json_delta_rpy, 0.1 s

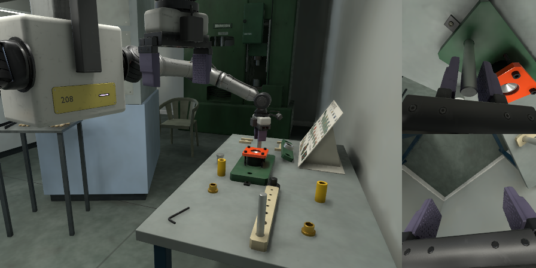R 504 -125 1258, 0 0 -100, 30 96 0, 94. L 370 703 940, 0 0 -100, 69 -72 0, 30. Base. Camera 791 -517 1288, -50 82 -26, 85 52 1

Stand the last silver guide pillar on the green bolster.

{"left": {"position": {"x": 0.0, "y": 0.0, "z": 13.0}, "grip": 0.44}}
